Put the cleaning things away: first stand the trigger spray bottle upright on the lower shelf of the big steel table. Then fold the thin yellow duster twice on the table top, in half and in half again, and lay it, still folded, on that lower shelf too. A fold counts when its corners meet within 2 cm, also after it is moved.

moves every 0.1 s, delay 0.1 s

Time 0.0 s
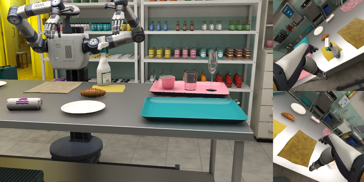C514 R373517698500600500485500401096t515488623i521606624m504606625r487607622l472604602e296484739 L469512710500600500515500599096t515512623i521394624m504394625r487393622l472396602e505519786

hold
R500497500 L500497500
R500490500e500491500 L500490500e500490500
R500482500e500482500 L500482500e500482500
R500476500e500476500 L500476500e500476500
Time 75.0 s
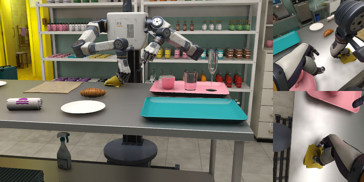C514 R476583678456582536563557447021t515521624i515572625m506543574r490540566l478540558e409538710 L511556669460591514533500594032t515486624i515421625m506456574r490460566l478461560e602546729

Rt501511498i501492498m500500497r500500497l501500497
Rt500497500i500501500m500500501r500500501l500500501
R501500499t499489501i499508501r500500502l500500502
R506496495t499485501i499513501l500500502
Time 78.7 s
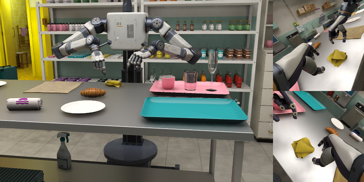C514 R449572680520598503522498402032t515514624i515579625m506543575r490540566l478539560e366544746 L494565678455588487563542565032t515486624i515421625m506456574r490460566l478461560e601555739

R482497503501507493500 L481511512485512503500
R482498503502507493500 L481513511485512503500
R481497502501508494500 L478518511487512505500
R482498502501507494500 L475522511489512506500
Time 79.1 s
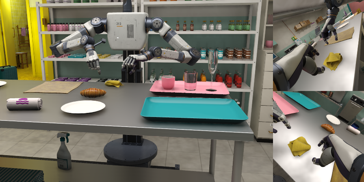C514 R442571681529596502511499401032t515514624i515579625m506543575r490540566l478539560e360542754 L485570682449582476570556543032t515486624i515421625m506456574r490460566l478461560e600557741

R484498502501506495500 L475526509492511507500
R486498502501505495500e492491513 L478526507495510508500
R490499502501504497500e493492510 L483522504498508507500
R493499501501503498500 L488516502499505505500
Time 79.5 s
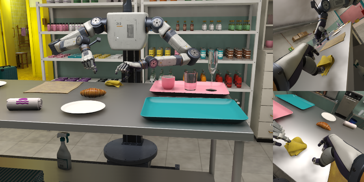C514 R436570682536593501503500400032t515514624i515579625m506543575r490540566l478539560e356539760 L475580686437574477570567526032t515486624i515421625m506456574r490460566l478461560e598556735

L493509501
R499500500500501499500 L498503501500501501500
hold
L500500501
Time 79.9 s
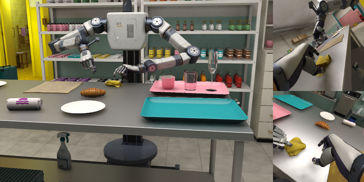C514 R435570682537593501500500400032t515514624i515579625m506543575r490540566l478539560e355538762 L473583686434572478568570523032t515486624i515421625m506456574r490460566l478461560e597552728

hold
hold
L497501499
L494502498
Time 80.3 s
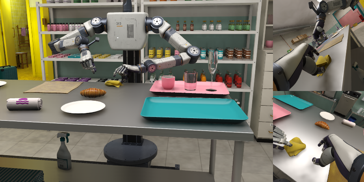C514 R435570682538593501500500400032t515514624i515579625m506543575r490540566l478539560e355538762 L472583686434572478568569523032t515486624i515421625m506456574r490460566l478461560e597551728

L491503496499500500500
L490504496
L488502496
L488501497
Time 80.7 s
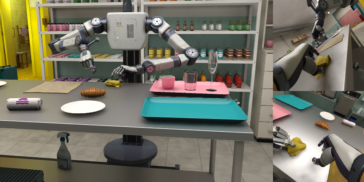C514 R435570682537593501500500400032t515514624i515579625m506543575r490540566l478539560e355538762 L469584685434572478568570522032t515486624i515421625m506456574r490460566l478461560e594554727

L489500497
L490499497
L492494498
L495490498
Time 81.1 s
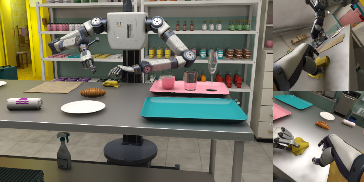C514 R435570682537593501500500400032t515514624i515579625m506543575r490540566l478539560e355538762 L464584683434572478568570522032t515486624i515421625m506456574r490460566l478461560e589558726

L498489499
L499491499
hold
L500498500
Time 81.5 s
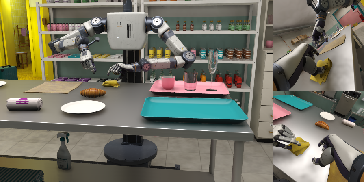C514 R435570682538593500500500400032t515514624i515579625m506543575r490540566l478539560e355538762 L463580683434572478568570522032t515486624i515421625m506456574r490460566l478461560e588560727

R499500500
hold
hold
L499501501500495500500
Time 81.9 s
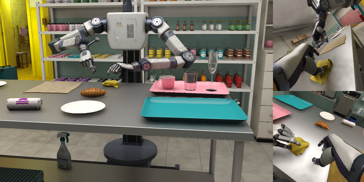C514 R434570682538593500500500400032t515514624i515579625m506543575r490540566l478539560e355538762 L463580683434572478568570522032t515486624i515421625m506456574r490460566l478461560e588560727

L499502501500490500500
L499503501500486500500
L499503498500485500500
L497504496501489500500
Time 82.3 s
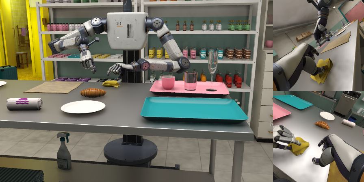C514 R434570682538593501500500400032t515514624i515579625m506543575r490540566l478539560e355538762 L463581683438572469564570532032t515486624i515421625m506456574r490460566l478461560e581572741

L494503494
L492503494
L493502495
hold
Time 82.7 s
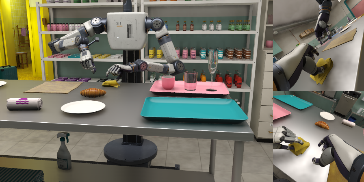C514 R434570682537593501500500400032t515514624i515579625m506543575r490540566l478539560e355538762 L461582680440572465562569537032t515486624i515421625m506456574r490460566l478461560e573578749

L499500500
hold
hold
hold
L499500500499501496500t500495500i500505500
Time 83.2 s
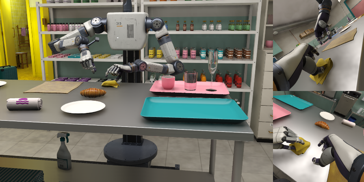C514 R434570682537593501500500400032t515514624i515579625m506543575r490540566l478539560e355538762 L460582680440572465562569537032t515486624i515421625m506456574r490460566l478461560e572578749

L498500500499502492500
L497500501499504489500i500505500
R500500500 L496501501499505487500t500499500i500501500
L496502501499506484500t500493499i500508499m500500499r500500499l501500499
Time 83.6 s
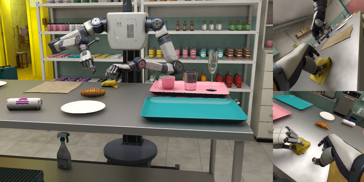C514 R434570682537593500500500400032t515514624i515579625m506543575r490540566l478539560e355538762 L460583680447578467571562534025t515481624i515426625m506456574r490460566l478461560e571578746

L496502501499506483500t500498500i500502500m500500501r501500500l501500500
L496502501499505482500t501492499i501509499m500500499r500500499l501500499
L496503502498504482500t500501500i500498500m500500501r500500501l500500501
L497503502497503482500l500500501
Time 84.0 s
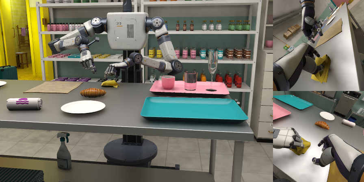C514 R434570682537593501500500400032t515514624i515579625m506543575r490540566l478539560e355538762 L459584681466589469586543527016t515476624i516432625m506456574r490460566l479461559e568576736

L498503502497503483500l500500501
L498502501498502485500
L499503501498502487500l500500499
L499503501498501490500
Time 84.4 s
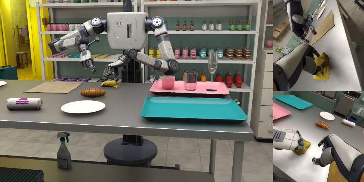C514 R434570682537593501500500400032t515514624i515579625m506543575r490540566l478539560e355538762 L459586681486594468595522523021t515478624i515428625m506456575r490460567l479461560e561574728

L499502500499501493500
L499501500500501496500
L500500501500500498500
L500500501
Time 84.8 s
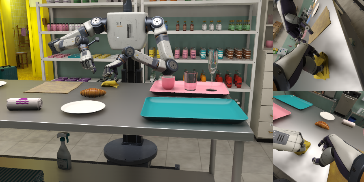C514 R434570682537593501500500400032t515514624i515579625m506543575r490540566l478539560e355538762 L459586681494594467597514521021t515478624i515428625m506456575r490460567l479461559e558573724

hold
hold
Lt500496500i500503500
L501499500
Li500503500
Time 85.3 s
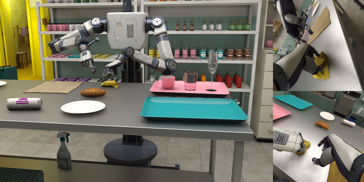C514 R434570682538593501500500400032t515514624i515579625m506543575r490540566l478539560e355538762 L458586681494594467597514522019t515477624i515429625m506456575r490460567l479461559e558573724

L501499500t500497500i500503500
L501499500i500503500
Lt500497500i500503500
L501499500t500497500i500503500
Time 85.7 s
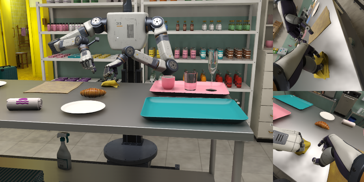C514 R434570682538593501500500400032t515514624i515579625m506543575r490540566l478539560e355538762 L459586681494594466597514522014t515473624i516433625m506456575r490460567l479461559e558573724

Li500504500
L501499500t500497500
Lt500496499i500505499m500500499r500500499
L501499500t501482494i502517494m500500497r500500497l500500498
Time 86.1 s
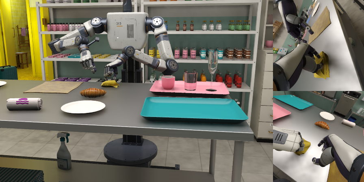C514 R434570682537593501500500400032t515514624i515579625m506543575r490540566l478539560e355538762 L459585682494594466597514522008t515470624i516436625m506456575r490460567l479461559e558573724

Lt503470488i505528487l501500497
Lt503471487i505527486m500500497r500500497
Lm500500497r500500497l501499497
Lt503476488m500500497r500500497
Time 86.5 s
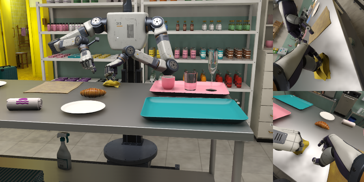C514 R434570682537593501500500400032t515514624i515579625m506543575r490540566l478539560e355538762 L460585682494594466597514522000t516459621i517446622m506456571r490460563l479461557e558573724

Lt503476488i505525487m500500497r500500497l500500498
Lt503476488m500500497r500500497l500500498
Li505525487m500500497l500500498
Lt503475487i505525486m500500497r500499497l500499498
Lt503474487i505525486m500500497l500499498
Li505525486
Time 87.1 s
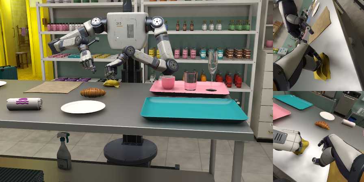C514 R434570682538593501500500400032t515514624i515579625m506543575r490540566l478539560e355538762 L460585682494594466597514522000t516458621i517448622m507456565r490459558l479460552e558573724

L501498499501501500500m500499498r500499499l500499499
L502494498504502501500i505526485
L503491495507503502500t503473486r499499499
L504488493510504502500r499499499
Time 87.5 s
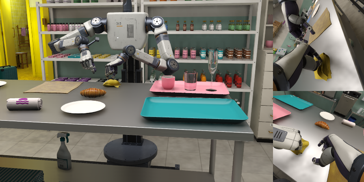C514 R434570682538593500500500400032t515514624i515579625m506543575r490540566l478539560e355538762 L460584681493595470597514520000t516458622i517447623m507455563r490458557l478458551e559572723

L504488491512505502500
L504489488514505502500i505527485e497491485
L503493486515505502500
L503494486515505502500
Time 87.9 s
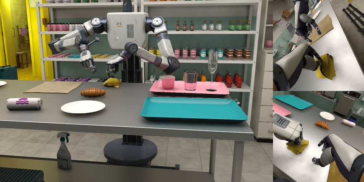C514 R434570682537593501500500400032t515514624i515579625m506543575r490540566l478539560e355538762 L462579678488599488598514516000t516458622i517448623m507455563r490458556l478458551e559568717

L503495487513505501500t503472485
L502496489511505501500i505527484
L501497491509503501500
L501498493507502501500
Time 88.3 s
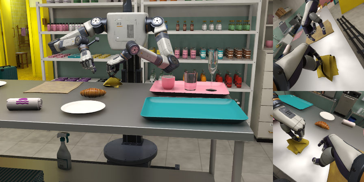C514 R434570682537593500500500400032t515514624i515579625m506543575r490540566l478539560e355538762 L463578674485599506598514512000t516458622i517448623m507455563r490458556l478458551e557565712

L501499496505502501500
L500499498
hold
L500500500
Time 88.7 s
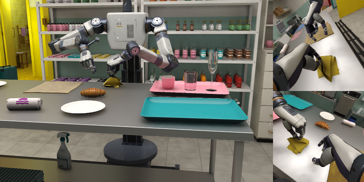C514 R434570682537593501500500400032t515514624i515579625m506543575r490540566l478539560e355538762 L463577672484598512598515511000t516458622i517448623m507455563r490458556l478458551e556564710

hold
L501500500500499500500
L501501498503498500500
L502502497506496500500
L502503496508493500500
L503504495510491501500
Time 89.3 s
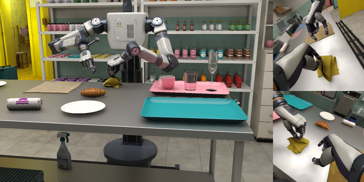C514 R434570682538593501500500400032t515514624i515579625m506543575r490540566l478539560e355538762 L463577672483597516598514514000t516458622i517448623m507455563r490458556l478458551e556564710

L503505494512490501500
L504505494513490501500
L504505494514490501500
L504505493514489501500
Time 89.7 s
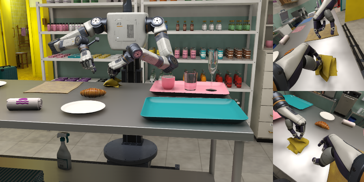C514 R434570682538593501500500400032t515514624i515579625m506543575r490540566l478539560e355538762 L464579670479593529595513529000t517458622i517448623m507455563r490458556l478458551e556565711

L504505494513489501500
L504505494512490501500
L504505495511491501500
L503504496510493501500
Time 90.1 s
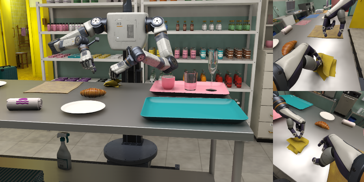C514 R434570682538593501500500400032t515514624i515579625m506543575r490540566l478539560e355538762 L466581668471586542589508545000t517458622i517448623m507455563r490458556l478458551e556567713

L502503497507494500500
L501502498505496500500
hold
L500500499501499500500
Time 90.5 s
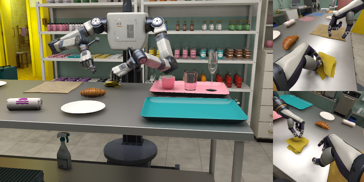C514 R434570682537593501500500400032t515514624i515579625m506543575r490540566l478539560e355538762 L467582667466581549585503553000t517458622i517448623m507455563r490458556l478458551e556567714

hold
hold
hold
L503500500498500500500
L506501500496500499500
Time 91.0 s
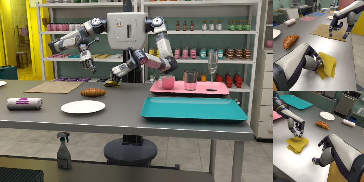C514 R434570682538593501500500400032t515514624i515579625m506543575r490540566l478539560e355538762 L467582667466580549584503554000t517458622i517448623m507455563r490458556l478458551e556567714

L509503499495501499500
L510504499494501499500
L509505500493501498500
L507505500493500498500
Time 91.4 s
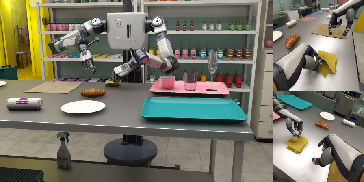C514 R434570682538593501500500400032t515514624i515579625m506543575r490540566l478539560e355538762 L470583666468584544585505553000t517458622i517448623m507455563r490458556l478458551e559568715

L505505500495500498500
L504504500496500499500
hold
hold
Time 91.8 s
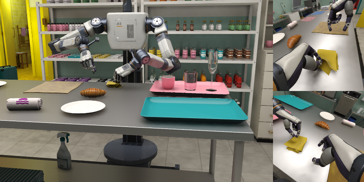C514 R434570682538593501500500400032t515514624i515579625m506543575r490540566l478539560e355538762 L472585666470588537585507552000t517458622i517448623m507455563r490458556l478458551e562568717

hold
R504501503497499502500t500503500i500497500 L500499500501500500500
R508501506493497503500t501509499i501491499m500500498r500500498l501501499 L499497500
R513501509490496505500t500504500i500497500m500500499r500500499l501500500 L498495500502500500500
